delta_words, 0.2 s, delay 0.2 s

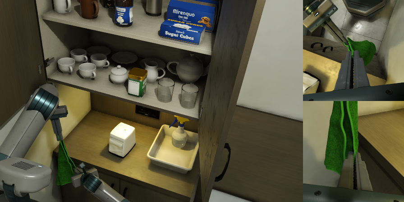R -322 1270 1127, -49 47 73, 83 0 56, 3. L -397 1071 1161, 18 95 -24, -98 16 -11, 3. Camera 1313, 4 57 82, 100 -7 0

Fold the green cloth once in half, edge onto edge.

R right 0 tipaway 0 open 1 L right 0 tipaway 0 open 1
